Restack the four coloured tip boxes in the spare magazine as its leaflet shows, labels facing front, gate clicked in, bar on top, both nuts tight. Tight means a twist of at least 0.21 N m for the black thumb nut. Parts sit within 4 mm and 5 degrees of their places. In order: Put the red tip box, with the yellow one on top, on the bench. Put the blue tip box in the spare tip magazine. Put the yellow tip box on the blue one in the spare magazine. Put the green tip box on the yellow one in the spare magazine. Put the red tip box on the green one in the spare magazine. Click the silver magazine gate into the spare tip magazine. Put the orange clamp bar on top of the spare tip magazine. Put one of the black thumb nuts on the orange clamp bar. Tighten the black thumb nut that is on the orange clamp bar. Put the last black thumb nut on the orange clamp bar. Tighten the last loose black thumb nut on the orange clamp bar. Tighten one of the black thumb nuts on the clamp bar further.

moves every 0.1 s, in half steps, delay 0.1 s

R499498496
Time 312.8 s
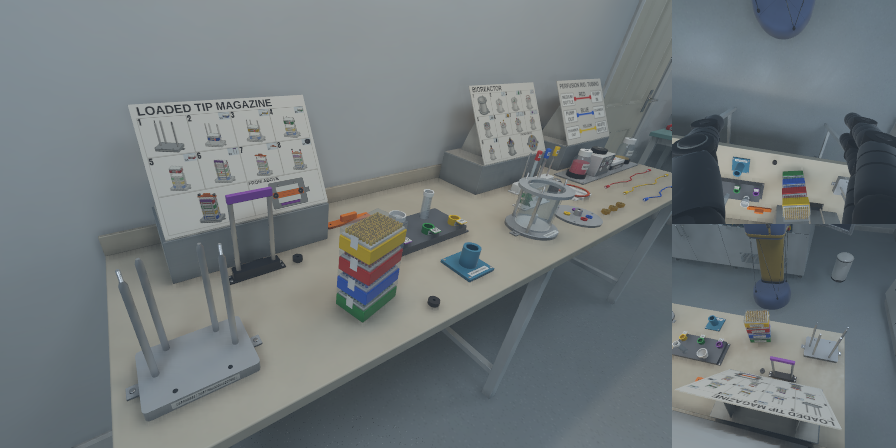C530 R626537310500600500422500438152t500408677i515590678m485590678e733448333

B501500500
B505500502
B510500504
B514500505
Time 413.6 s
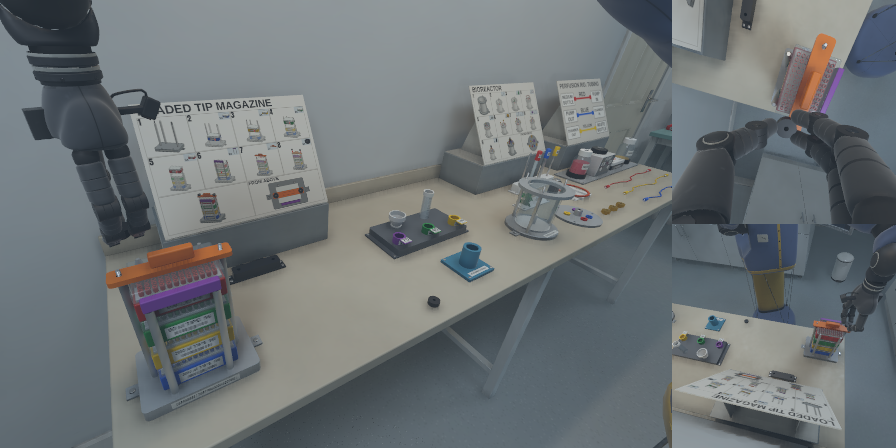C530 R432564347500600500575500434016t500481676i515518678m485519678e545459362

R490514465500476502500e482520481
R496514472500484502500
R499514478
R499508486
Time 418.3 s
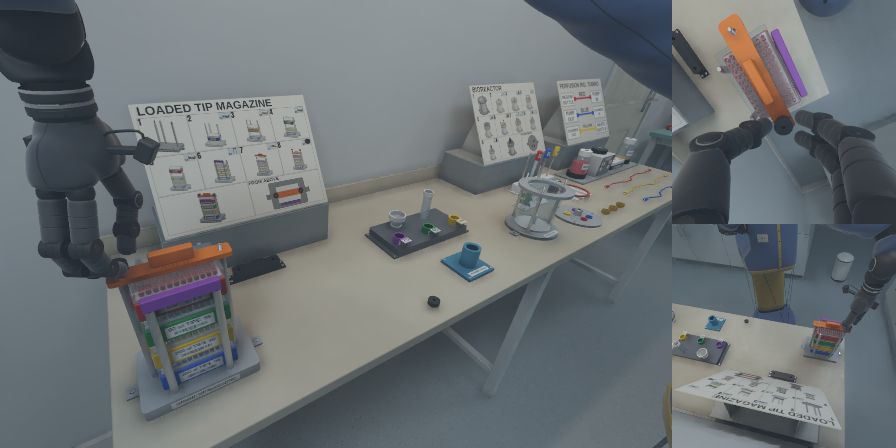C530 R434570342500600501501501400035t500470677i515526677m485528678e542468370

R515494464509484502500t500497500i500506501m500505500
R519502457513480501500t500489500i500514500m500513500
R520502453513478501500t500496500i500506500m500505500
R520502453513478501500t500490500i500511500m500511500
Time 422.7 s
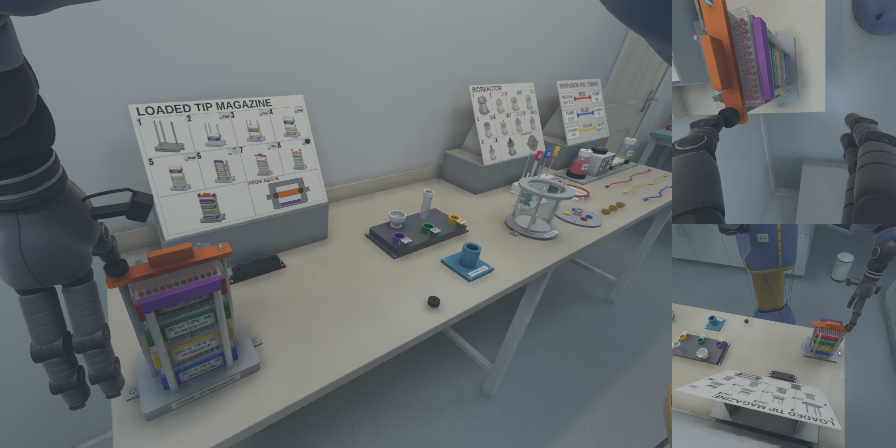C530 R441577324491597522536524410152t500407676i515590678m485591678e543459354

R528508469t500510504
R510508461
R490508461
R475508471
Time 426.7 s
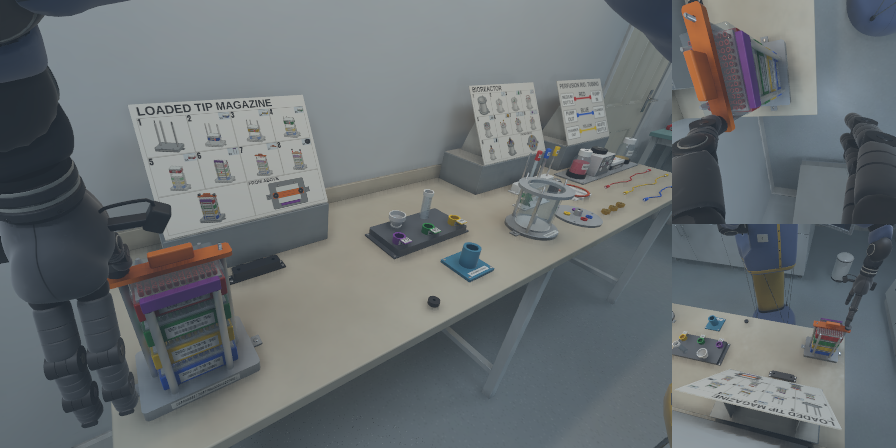C530 R443577318491597522535523409152t500405676i515590678m485591678e543460352

R467508489t500512505
R467508507
R477508525t500511504
R492510537
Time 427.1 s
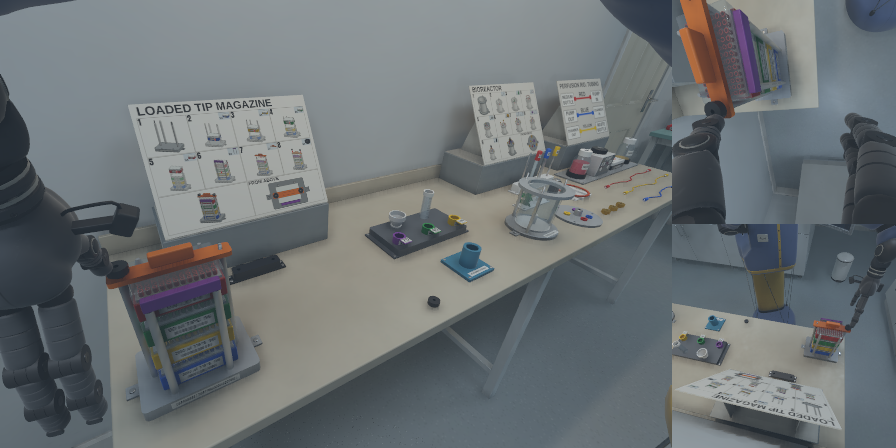C530 R437577319492597522534524409152t500411678i515590678m485591678e540463348

R514512538
R531514530t500503501e511498553
R542512513t500502501
R541510491
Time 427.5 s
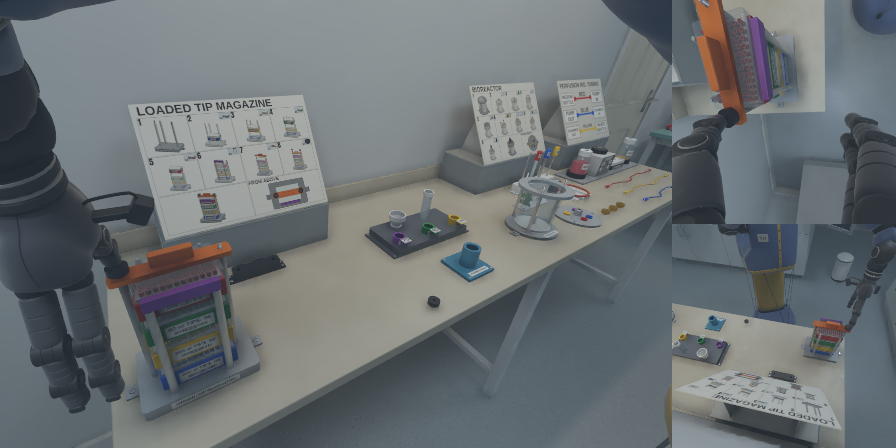C530 R440577324491597523536525410152t500410677i515590678m485591678e542461352

R529508473
R512506463t500508503
R491506467
R477506478t500511504
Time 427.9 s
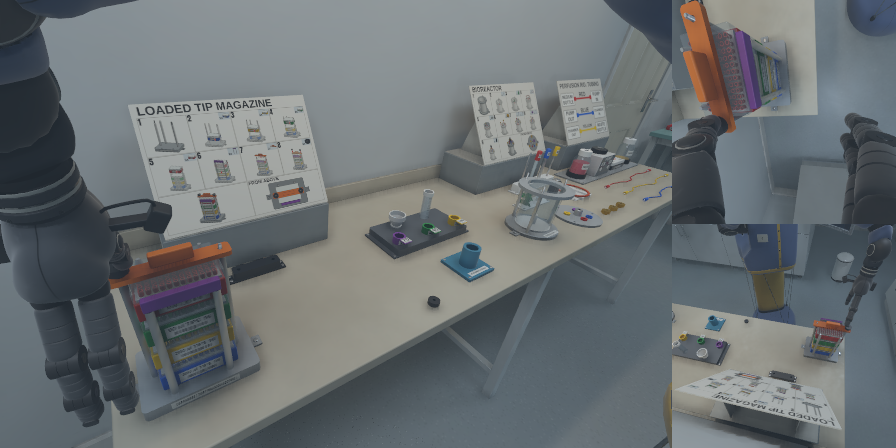C530 R444578319491597522535523409152t500405675i515590678m485591678e543460353

R479506490
Rt500511504
hold
Rt500510504
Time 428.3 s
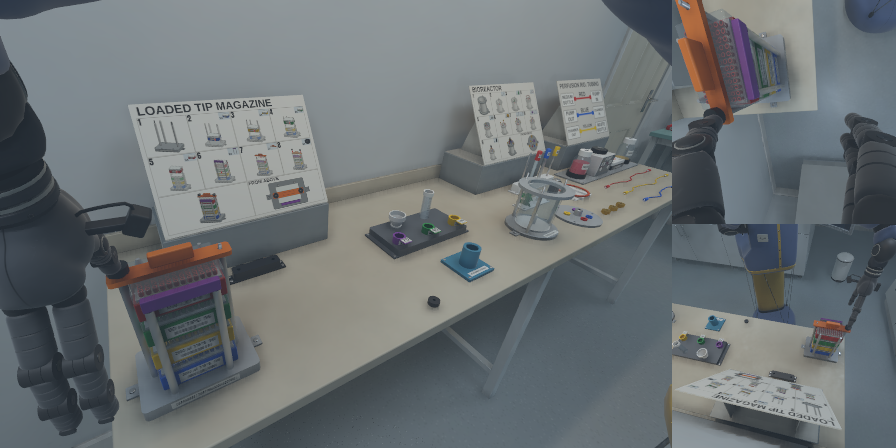C530 R441577318492597522533524409152t500407676i515590678m485591678e541461350

R501506494t500510505
R501492494t500511505
R501480496t500508503i500499500m500499500
R508474498t500505502i500497502m500497501
R517472504t500503501i500494502m500494502
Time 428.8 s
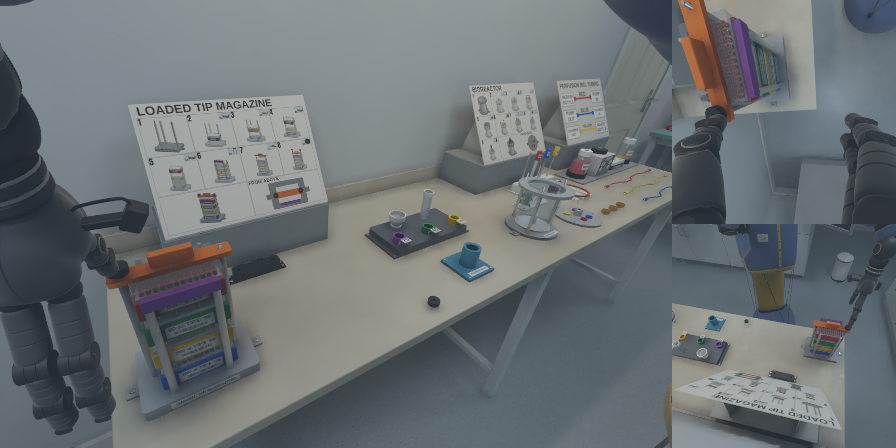C530 R441576317492597521534522409152t500414679i515590678m485591678e542460350

R533472511497496497500t500509503i500489504m500489504
R547476517497490497500t500497497i500499499m500499499
R560480520495488497500t500503497i500495498m500494498e535470556
R569484524495488497500t500502496i500495497m500496497e540470563
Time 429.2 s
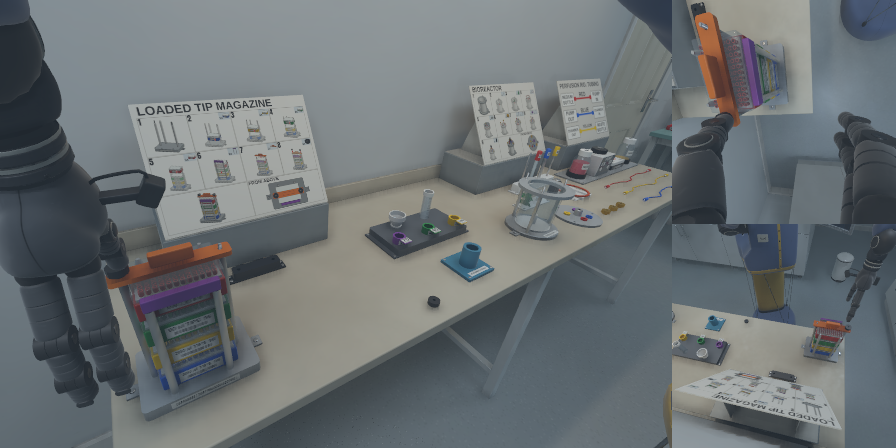C530 R448570320493598518539520410144t500417679i515583680m485583680e549454359

R573488527495488497500t500508498i500492498m500493498e541474567
R576494531497488497500t500508499i500490499m500491499
R577502533497488495500t500508500i500488500m500489500
R577510533495488495500t500507500i500488500m500488500
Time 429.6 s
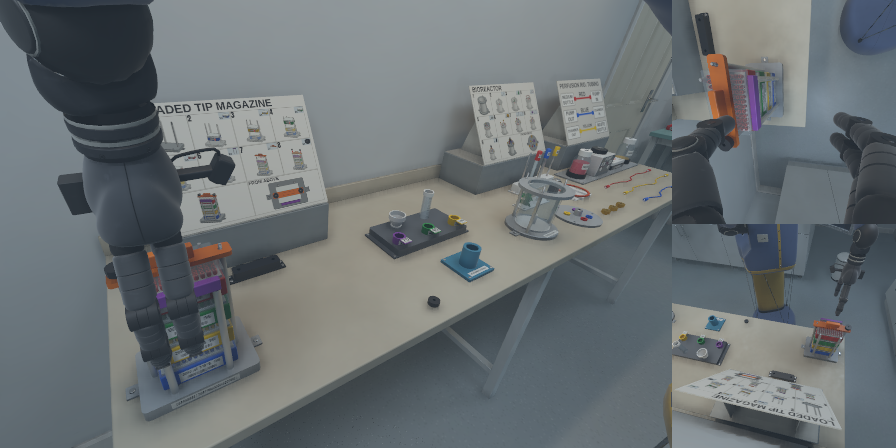C530 R463569326493599515547517413124t500426677i515572678m485573678e558448374

R575518535495488495500t500506500i500488500m500488500
R578526538497488497500t500506500i500488500m500489500e538500570
R576534539497488497500t500507500i500488500m500488500e537504568
R576540541497486495500t500508500i500488500m500488500e536512570
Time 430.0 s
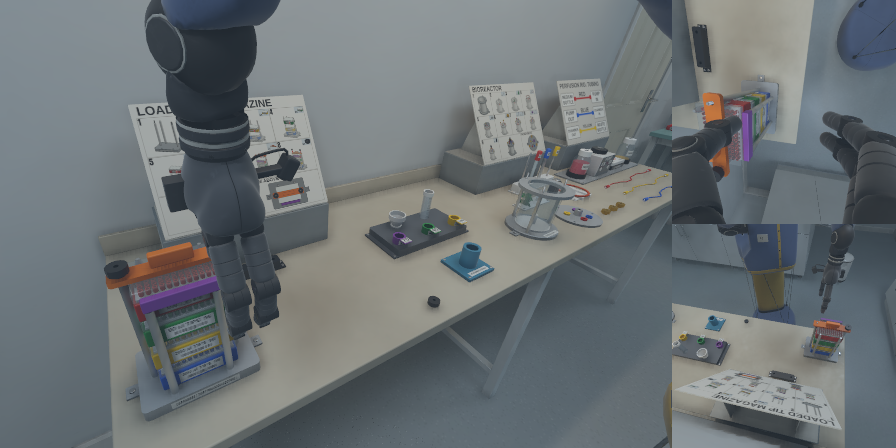C530 R479574334493599512555514418101t500434677i515556678m485558678e567447389

R575548545497488495500t500509500i500488500m500488500e534518572
R578554549497488497500t500509500i500488500m500488500e535524576
R578558551497488497500t500509500i500488500m500488500e535528576
R579560553497488497500t500509500i500488500m500488500e537530576
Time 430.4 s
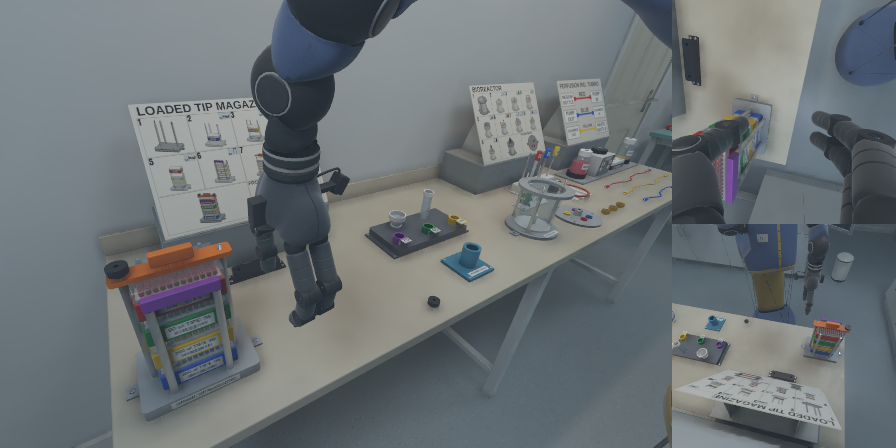C530 R495584344494599509563511423076t500445677i515542678m485544678e575451404

R579558553497490497500t500511500i500489500m500488500e540530573
R581558554497490497500t500512500i500495500m500495500e544532572
R581556554497490497500t500512500i500496500m500495500e546534570
R579554555497490497500t500512500e548534570
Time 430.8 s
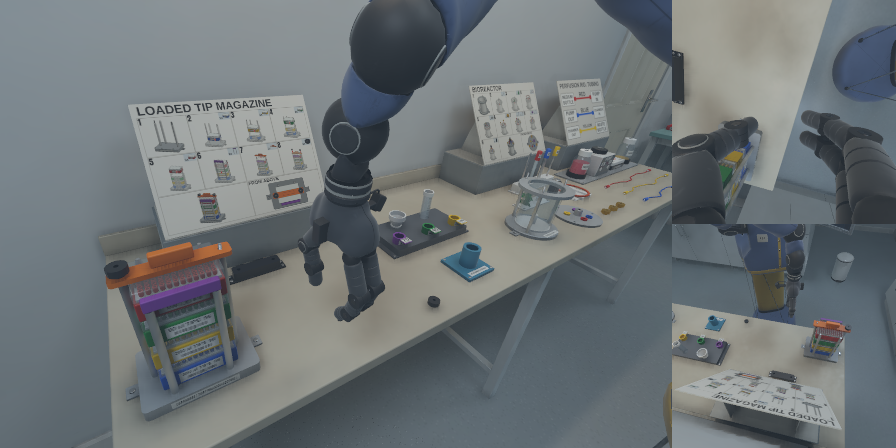C530 R512597356496600506569508428051t500458677i515531678m485532678e584457419

R582552558497490497500t500503499i500496499m500496499e552534569
R584550558497490497500t500507497i500493498m500492498e557534567
R584548556497490497500t500502500i500499500m500499500e561536565
R586548555499492496500t500507500i500498500m500497500e563536564
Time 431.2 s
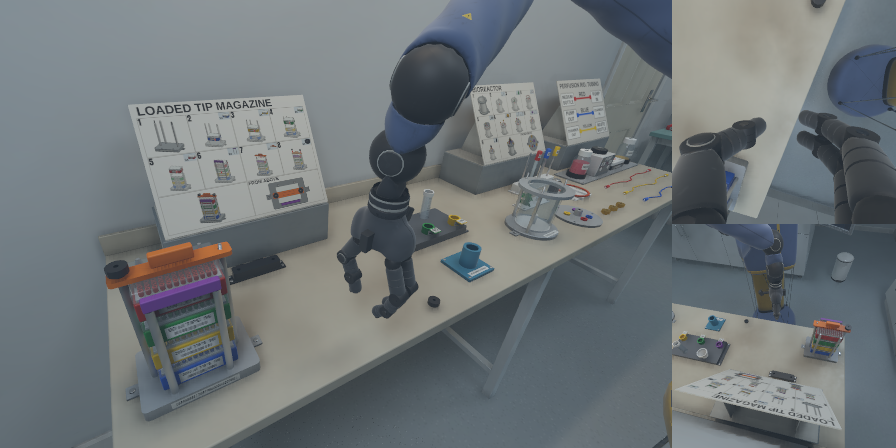C530 R529608368497600504574505433036t500467675i515526677m485526677e596464433

R586544557500492498500t500500501i500504501m500504501e569538563
R588542557498490498500t500500501e579540563
R588540557497490497500e584540560
R588538557499490496500e586540555
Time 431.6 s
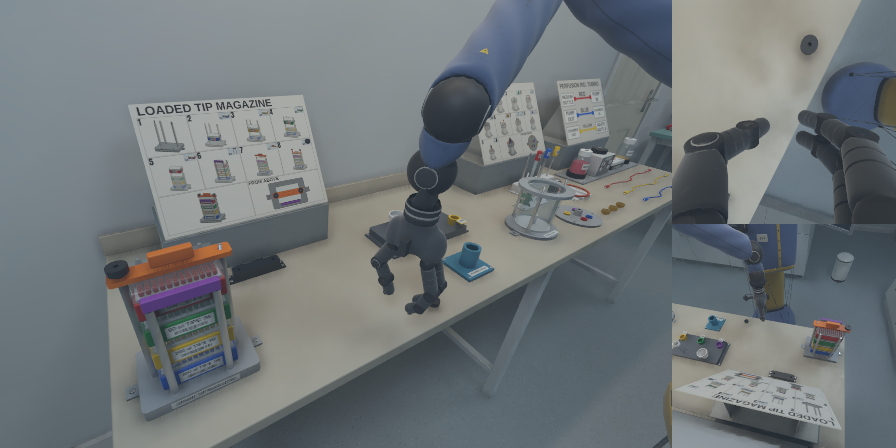C530 R545617379498600502578503437037t500469676i515528678m485528678e608469442

R583534554499490496500e587540551
R578532547499490496500e584540547
R557526535500494498500e568550543
R537520521e551558538
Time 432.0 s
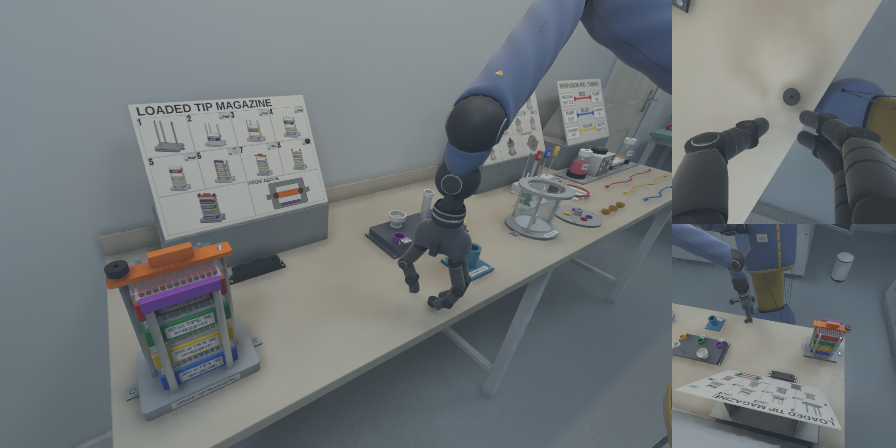C530 R562624390500600500582500443038t500469677i515529678m485529678e626477453

R516510509e528544525
Re510518510
hold
hold
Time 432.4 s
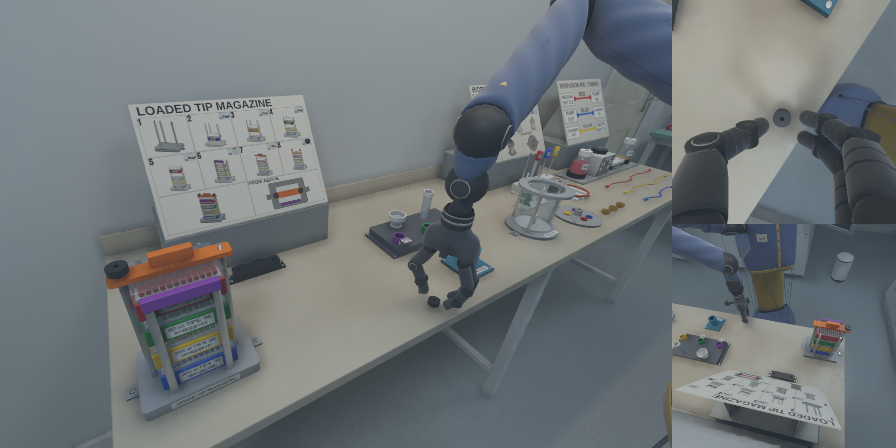C530 R567628393500600500583500444038t500469677i515529678m485530678e632484458

hold
hold
R500498498
R496502501e508522510
